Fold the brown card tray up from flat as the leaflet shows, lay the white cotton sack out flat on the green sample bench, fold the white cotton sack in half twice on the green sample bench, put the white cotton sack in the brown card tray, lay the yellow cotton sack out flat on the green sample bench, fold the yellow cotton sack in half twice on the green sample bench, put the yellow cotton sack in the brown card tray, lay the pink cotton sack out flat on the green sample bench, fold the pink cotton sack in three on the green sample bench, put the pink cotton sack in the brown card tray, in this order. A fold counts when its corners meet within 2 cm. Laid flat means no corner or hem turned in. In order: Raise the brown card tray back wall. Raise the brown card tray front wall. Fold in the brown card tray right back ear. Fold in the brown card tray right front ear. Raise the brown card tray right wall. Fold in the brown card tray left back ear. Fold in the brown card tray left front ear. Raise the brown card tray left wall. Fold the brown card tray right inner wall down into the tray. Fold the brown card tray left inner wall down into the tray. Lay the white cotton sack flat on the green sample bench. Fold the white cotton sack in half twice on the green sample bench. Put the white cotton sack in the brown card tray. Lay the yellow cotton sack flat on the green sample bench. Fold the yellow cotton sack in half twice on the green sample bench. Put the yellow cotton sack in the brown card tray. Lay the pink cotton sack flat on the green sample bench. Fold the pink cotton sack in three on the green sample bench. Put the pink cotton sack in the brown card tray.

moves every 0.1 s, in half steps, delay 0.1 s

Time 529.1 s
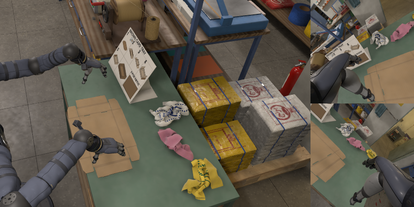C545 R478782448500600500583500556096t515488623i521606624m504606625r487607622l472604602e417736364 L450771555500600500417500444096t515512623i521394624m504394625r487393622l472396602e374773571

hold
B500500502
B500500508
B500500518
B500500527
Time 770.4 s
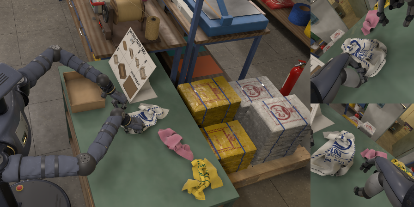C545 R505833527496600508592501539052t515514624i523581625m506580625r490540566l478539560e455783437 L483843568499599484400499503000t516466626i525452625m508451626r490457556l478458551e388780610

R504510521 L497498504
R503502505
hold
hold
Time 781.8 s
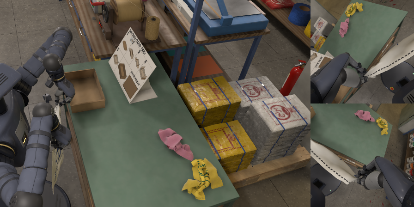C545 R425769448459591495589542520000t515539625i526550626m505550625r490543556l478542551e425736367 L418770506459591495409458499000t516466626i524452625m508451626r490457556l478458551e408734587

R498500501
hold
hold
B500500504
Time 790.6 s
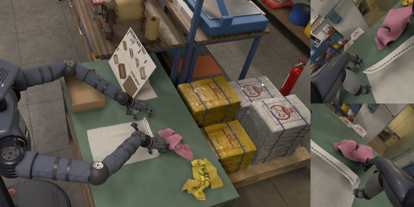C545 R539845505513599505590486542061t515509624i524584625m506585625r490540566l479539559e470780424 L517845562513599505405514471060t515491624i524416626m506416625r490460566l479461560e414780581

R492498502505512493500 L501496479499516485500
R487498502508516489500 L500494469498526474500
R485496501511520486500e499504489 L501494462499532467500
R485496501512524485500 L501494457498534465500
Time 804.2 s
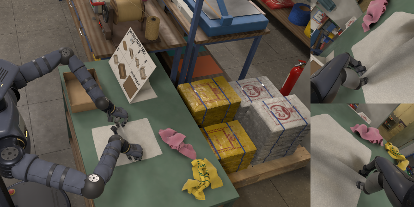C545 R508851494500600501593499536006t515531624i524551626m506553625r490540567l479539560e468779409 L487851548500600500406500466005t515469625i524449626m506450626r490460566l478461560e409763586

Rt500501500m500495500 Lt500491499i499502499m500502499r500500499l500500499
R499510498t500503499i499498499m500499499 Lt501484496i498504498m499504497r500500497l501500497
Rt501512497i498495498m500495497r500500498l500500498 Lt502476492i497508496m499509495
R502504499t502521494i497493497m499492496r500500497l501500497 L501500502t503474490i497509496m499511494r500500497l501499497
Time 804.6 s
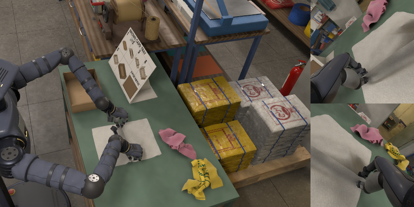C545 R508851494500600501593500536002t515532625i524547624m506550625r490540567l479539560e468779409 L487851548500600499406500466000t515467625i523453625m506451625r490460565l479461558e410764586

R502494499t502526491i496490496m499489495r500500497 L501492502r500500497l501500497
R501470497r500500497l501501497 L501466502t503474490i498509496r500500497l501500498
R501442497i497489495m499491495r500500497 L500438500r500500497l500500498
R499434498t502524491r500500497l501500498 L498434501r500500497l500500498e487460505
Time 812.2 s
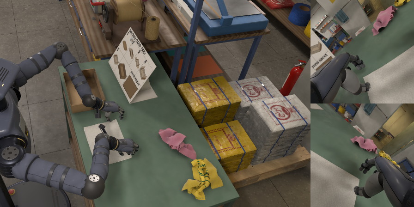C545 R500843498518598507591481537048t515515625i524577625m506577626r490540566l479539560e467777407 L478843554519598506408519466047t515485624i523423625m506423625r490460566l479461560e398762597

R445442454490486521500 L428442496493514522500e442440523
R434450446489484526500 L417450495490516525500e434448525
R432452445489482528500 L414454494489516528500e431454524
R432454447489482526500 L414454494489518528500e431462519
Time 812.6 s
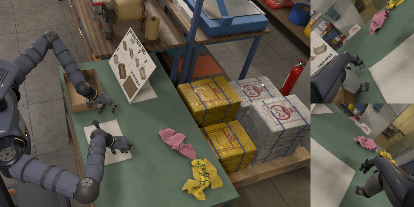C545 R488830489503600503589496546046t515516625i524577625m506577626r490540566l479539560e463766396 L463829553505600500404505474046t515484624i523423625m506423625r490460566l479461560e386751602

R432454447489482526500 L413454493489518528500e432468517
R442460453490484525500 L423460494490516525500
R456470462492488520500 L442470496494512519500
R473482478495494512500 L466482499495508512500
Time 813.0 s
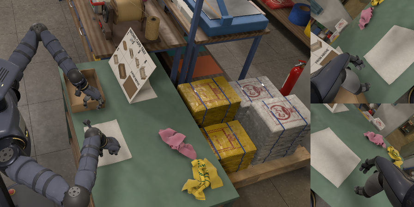C545 R473820477485599495581515556046t515517625i524577625m506577626r490540566l479539560e457761385 L444820552486599494402485487046t515484624i523423625m506423625r490460566l479461560e372744606

L488494499
hold
hold
R498502501500498500500m500501500 L502502499t500501500i500499500m500499500
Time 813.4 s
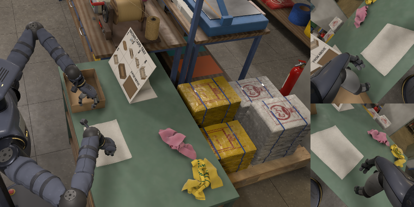C545 R470818475481598493579520558046t515517625i524577625m506577626r490540566l479539560e455760383 L440818552481598492402480491046t515484624i523423625m506423625r490460566l479461560e368744607

R494506510502488499500t500495500i500505500m500506500 L512506492502510499500t500505500i500494500m500495500
R490514521504478498500 L526514485503522496500
R486524534504466495500 L544524476501534493500
R482530543506456495500 L556530469500542491500
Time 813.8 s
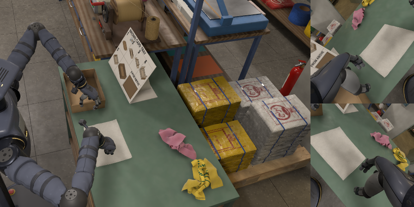C545 R468819477482598492574519565053t515513625i524581625m506581626r490540566l479539560e456761384 L443819550481598495402481498053t515487624i523419625m506419625r490460566l479461560e371744606

R477532548506452495500 L560532467499546489500e554518483
R476532546508450494500 L560532467499548489500e554520482
R476532546508450494500 L560532467501548488500e555528481
R476534546508452494500 L561532466501548488500e554534482
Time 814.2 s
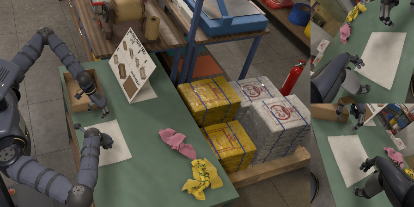C545 R464826487489599491547513587056t515512625i524582625m506583626r490540566l479539560e460765389 L455826543487599500406487531056t515488624i523417625m506418625r490460566l479461560e383748603

R477534548508452494500 L561534466499548489500e553540480
R477532548508450494500 L560534467499548489500
R476532546508450494500e517514543 L560532467501548488500
R476532546508452494500 L560532467501548488500
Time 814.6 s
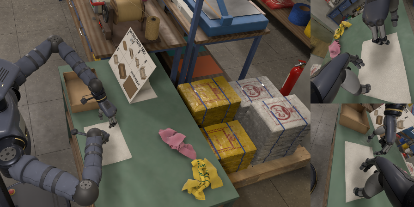C545 R460833497497600494512507599056t515512625i524582625m506583626r490540566l479539560e464769397 L469833536495600504422494563056t515488624i523417625m506418625r490460566l479461560e395757598

R478532545508452494500 L560534467501548488500
R478534545506452495500 L556534469501546488500
R483534538507458496500 L550534475500538491500
R487534527505468497500 L537536481501530493500
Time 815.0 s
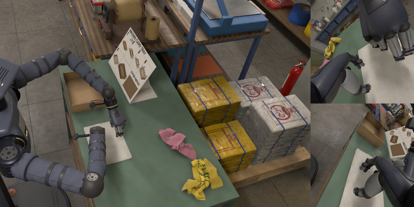C545 R455841507503600499476502597056t515512625i524582625m506583626r490540566l479539560e468773408 L482840528504600504449498586056t515488624i523417625m506418625r490460566l479461560e406771590

R492536515503484496500 L519538488499518494500
R496538505 L504538495
R497534499500500500500 L498532501
R500524500 L498522501
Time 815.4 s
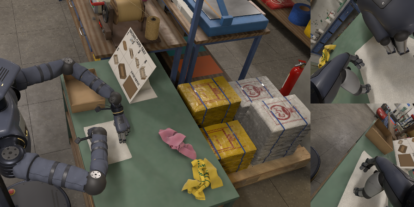C545 R453849511505600502462500592056t515512625i524582625m506583626r490540566l479539560e469779413 L487849526508600503462500593056t515488624i523417625m506418625r490460566l479461560e410781585

L500510500
R501510497
L501508502
Ri500501501 Li501500500
hold
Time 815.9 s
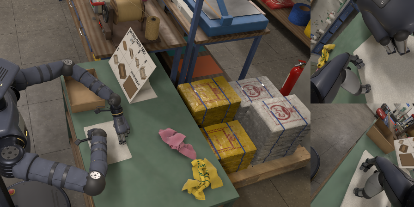C545 R453851512505600502462500592056t515511625i524581625m506582626r490540566l479539560e468781413 L487851525509600502462501592056t515489624i523418625m506418625r490460566l479461560e410783585

Ri499502500 Li501499501
Rt501501499 Lt501500500
L499510503
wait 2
Rt500505501i501497501m500496500 L500510500504500503500t500495500i500504500m500504500
Rt500506501i501495501m500495500 Li500505500m500505500
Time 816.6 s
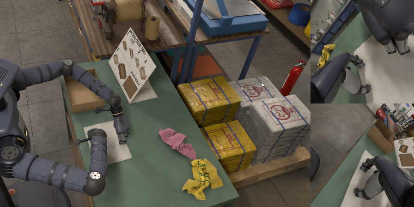C545 R453851511505600502462499592056t515511624i523582625m506582625r490540566l479539560e468781413 L487851525509600502462502592056t515489624i524418626m506418625r490460566l479461560e410783585

Rm500495500 Lt500495500i500505500m500505500
Rt500505500i500495500m500495500 Lt500496500i500505500m500505500
Rt500504500i500494500m500495500 Lt500496500i500505500m500505500
Rt500504500m500495500 Lt500496500i500505500m500505500
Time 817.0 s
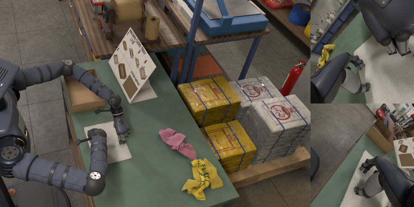C545 R453850512504600503462499593048t515516625i524579626m506577625r490540566l479539560e468781413 L487851525509600502462501592046t515484624i524421626m506424625r490460566l479461560e410783584

Rt501504500i500494500m500495500 Lt500496500i500505500m500505500
Rt501504500i500494500m500495500 Lt500496500i500505500m500505500
Rt501505500i500494500m500495500 Lt500496500i500506500m500505500
Rt500505500i500494500m500495500 Lt500496500i500506500m500505500
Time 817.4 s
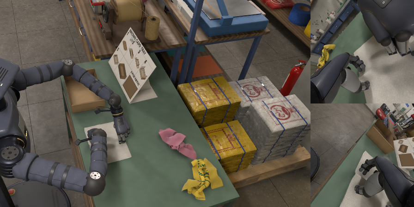C545 R453850512504600503462499593039t515519625i524574626m506570626r490540566l479539560e468781413 L487850525509600502462501592037t515479624i524425626m506430625r490460566l479461560e410783584

Rt500505500i500494500m500494500 Lt499496500i500506500m500505500
Rt500505500i500494500m500494500 Lt499496500i500506500m500505500
Rt501505500i500494500m500494500 Lt500496500i500506500m500505500
Rt501506500i500494500m500494500 Lt500496500i500505500m500505500
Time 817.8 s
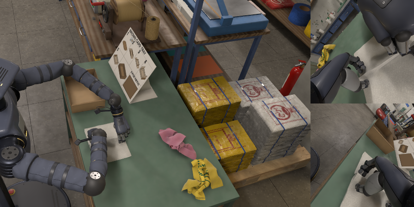C545 R453850512505600503462499593027t514523625i524568626m506563626r490540566l479539560e468781413 L487850525509600502462501592026t515475624i524431626m506436625r490460566l479461560e410783584

Rt501506500i500494500m500494500 Lt500495500i500505500m500505500
Rt500506500i500494500m500494500 Lt500495500i500505500m500505500
Rt500506500i500494500m500494500 L498510505t500495500i500505500m500506500
Rt500507500i500494500m500494500 Lt500495500i500505500m500506500
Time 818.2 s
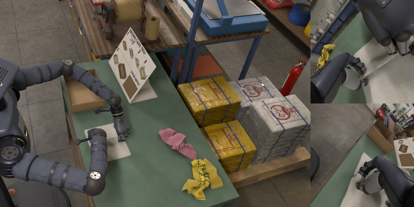C545 R453850512505600502462500593015t515529625i524560626m506556626r490540566l479539560e468781413 L487850525509600503462501592015t515470625i524437625m506442626r490460566l479461560e410783584

Rt500508499i500494499m500493499 Lt500494500i500505500m500506500
Rt501504499i500494500m500493499 Lt500493499i500505500m500506499
Ri500494500 Lt500492499m500507499
Ri500494499m500498499 Lt500494498i500502499m500502498
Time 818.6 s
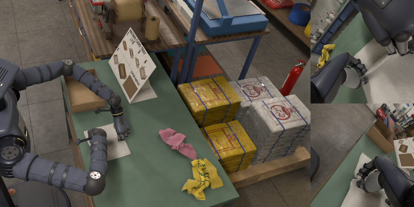C545 R453850512505600502462500593006t514531625i524554626m506551626r490540566l479539560e468781413 L487850525509600503462501592008t515468625i524441626m506448626r490460566l479461560e410782585

Rt500507499i499498499m500497498 Lt500490497i499504498m500504497r500500499l500500499
Rt501512497i499497498m499495497r500500499l500500499 Lt501486496i499507498m499506497r500500497l500500497
Rt502517495i498494497m499492496r500500497l500500497 Lt501481494i498510497m499509496l501500497
Rt503524492i497490496m498489494 Lt502475490i498513495m498513493r500500497
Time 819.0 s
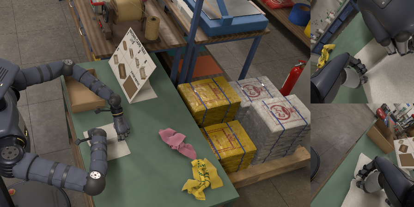C545 R453850512505600502462500592004t515531625i524551626m507550626r490540566l479539560e469781413 L487850525509600503462501592004t515465625i524442626m507449626r490460565l479461558e410782585

R501508497t503526490i497489495m498487493r500500497l501500497 L499508503t502474490r500500497l501499497
R501504497i497490496r500500497l501501498 L499504503r500500497
R501490497l501501498 L499490503r500500497l500500498
R499466498t503525490r500500497l500500498 L501464502r500500497l500500498
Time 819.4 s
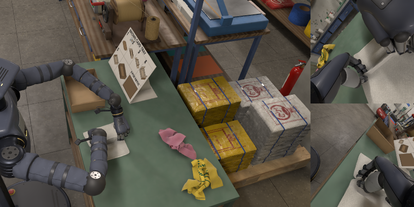C545 R453850512505600502462500592000t515534625i524549625m507549626r490540562l479540556e469781413 L487850525508600503462500592001t516464625i525446625m508450626r490460561l479460555e410782585

R499448498t502526490l500500498 L501446502l500500498
R499448498i497489495r500501497l500500498 L498448501r500499497l500499498
R497464499l500501498 L500464500
R498484501l500501498 L502484499l500499499
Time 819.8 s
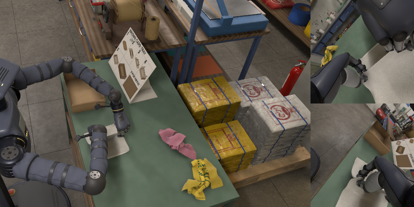C545 R453841511505600502462500592000t515534625i524549625m508549626r491540559l479540553e469777412 L487841526508600503462500592000t516463625i524446624m508450626r490460558l479460552e410778586

R501498502i496490496r499501498 Lr499499499l500499499
Rl500501499 L500500500
R500500500r499501499 Lr500498499
Ri497489495m497487493r500502499
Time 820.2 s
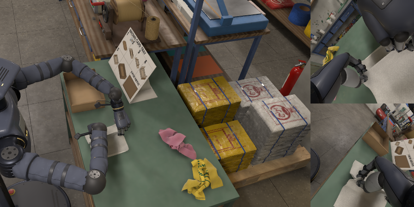C545 R453839511505600502462500592000t515534625i523549625m508548626r490542556l478541551e469776412 L487839526508600503462500592000t516463625i524446624m508450626r490459557l478459551e410777586

hold
hold
hold
hold
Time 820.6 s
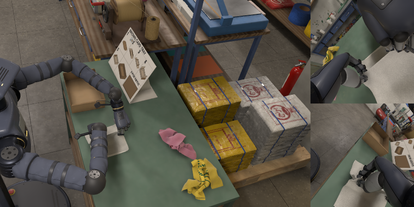C545 R453839511505600502462500592000t515534625i522549625m505547625r490543556l478542551e469776412 L487839526508600503462500592000t516463625i524446624m508450626r490457556l478459551e410777586

R492486497500490500500 L488486511500490500500
R483468497500478500500 L471468522500480500500
R473448496500466500500 L453448535500468500500e450434548
R466436495500458500500e503480510 L440436544500458500500e436416551
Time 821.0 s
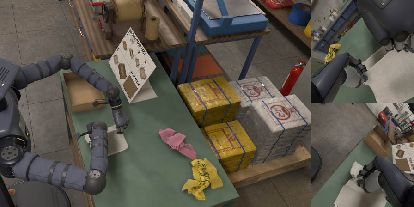C545 R452836511504600502455500589000t515534625i522549625m504547625r490543556l478542551e469775412 L485836528508600504455500589000t516463625i524446624m508450626r490457556l478459551e406773590

R470428490500454500500 L437428543500454500500e429418545
R478430489498454501500 L442428536501454502500
R495440485498458501500 L458438524501458502500
R511454478499464503500 L480454510501464502500
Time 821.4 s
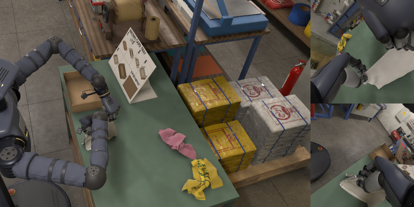C545 R446821509504600504428500570000t515534625i522549625m504547625r490543556l478542551e469771414 L471821537506600506429500570000t516463625i525446624m508450626r490457556l478459551e392756600

R537484468499478503500 L517484489501476502500
R557514458 L550512470
R568528452e493514465 L569528458
R570532453e493512465 L571532455
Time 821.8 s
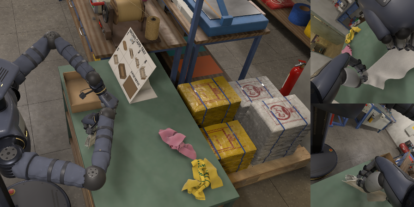C545 R452817503503600504417500556000t515534625i522549625m504547625r490543556l478542551e469772412 L473817535504600507417500556000t516463625i525446625m508449626r490457556l478459551e393750597

R569534454e492512466 L569534456
R564538454499500498500 L569538458
R563544457 L567542459
R563550457 L563550461e552536444
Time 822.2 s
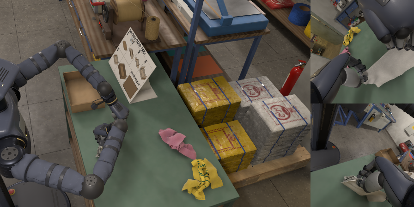C545 R465823495502600505417499556000t515534625i522549625m504547625r490543556l478542551e467775405 L486823526504600507417499556000t516463625i525446625m508449626r490457556l478459551e407755586

R561554457 L561554462e549538441
R556554460 L558552464
R549552464497502499500 L552550469
R541550470 L544550476
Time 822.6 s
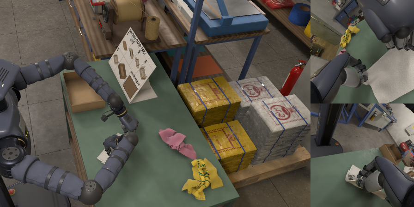C545 R480834485502600505417499555000t515534625i522549625m504547625r490543556l478542551e466780403 L500834516504600507417499556000t516463625i525446625m508449626r490457556l478459551e418764573

R536550475 L538550478
R533548476 L535548480
R526540480 L528540484
R519530484e498506501 L520530490
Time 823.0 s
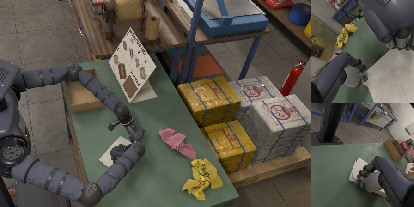C545 R488844479502600504417499555000t515534625i522549625m504547625r490543556l478542551e466785403 L509845511504600507417499556000t516463625i525446625m508449626r490457556l478459551e423774563

R511518490 L510516497
L503506501
hold
hold
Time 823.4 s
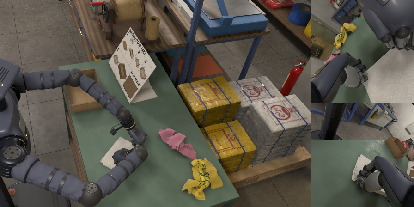C545 R491848478502600504417499555000t515534625i522549625m504547625r490543556l478542551e466786404 L511848509504600507417499556000t516463625i525446625m508449626r490457556l478459551e425777560

hold
Rt501516494i500498498m501499497r500499502l500499501 Lt501486495i498502499m498504497r500501502l500501501
Rt500497499i502516502m502517501r500498506l501499502 Lt500506499i500488501m499488499r500501504l501501505
Rt500484500i502527502m502524501r500499506l501498507 Lt499519500i501480501m500476500r500502508l501503506
Rt499479501i500522500m501527500r500498508 Lt498523500i499479500m499476499l500501506
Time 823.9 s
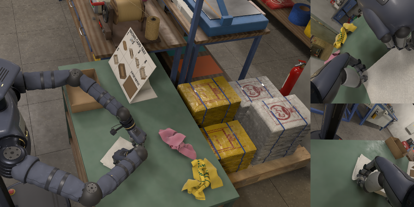C545 R491848477502600504417500555000t515535624i523551625m505549625r490543557l478541552e466786404 L511848509504600508417499556001t516462624i524444625m508448626r490458557l478459551e425777560

Rt500484501i500514499m500517500 L499502498500500500500t499517500i499487500m499484500r500501505
Rt500494500m500507500l500499502 Lt500506500i499495500m499495500l500500503
Rm500501500 Lr500500502
Rl500500501 Li500501500
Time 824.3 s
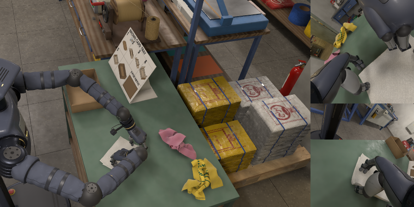C545 R491848477503600504417500556046t515517625i524577626m506577625r490540566l479539558e466786404 L511849510504600508417499556046t515484624i524423625m507423625r490460565l478461559e425777560

Rl500500501
Ri500499500
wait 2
L500500500
R498496501 L500496500
R498478501 L500478500
R499458498500502500500 L498458501
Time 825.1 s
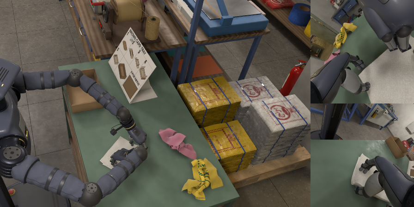C545 R490848477503600504417500556045t515517624i524576626m506577625r490540566l478539560e466786404 L511848509504600508417499556045t515483624i524423625m507423626r490460566l479461560e425777560

R496448497500512500500 L492448506500498500500
R493448495498524501500 L484448513499494503500e490452521
R489462492499538503500e486476455 L476462519499492503500e487456527
R487478488497548504500 L472476523499492503500e483468533
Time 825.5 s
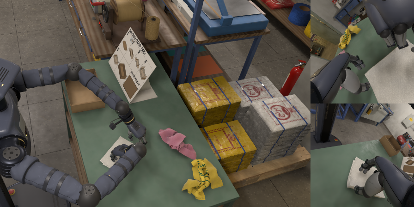C545 R490837476503600503425500566045t515517624i524576626m506577625r490540566l478539560e465782400 L509837511503600508416499553045t515483624i524423625m507423626r490460566l479461560e424770563

R487484488497550504500 L468484525497492504500
R487486488499550503500 L468486525497490504500
R487486488499552503500 L468486525500490504500
R486484487497552504500 L468484525500490504500
